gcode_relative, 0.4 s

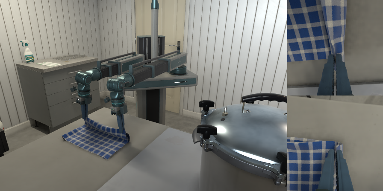R 425 -533 70, -10 -8 -99, -71 71 1, 4. L 622 -337 69, 7 7 -99, -72 70 0, 3. Camera 1536 -403 597, -92 18 -35, 20 98 -1

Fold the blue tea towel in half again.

T1 G91 G1 X-3.9 Y3.7 Z0.2 A0.0 B0.0 C0.0 S6.2
T2 G91 G1 X-3.9 Y3.2 Z0.2 A0.0 B0.0 C0.0 S0.0
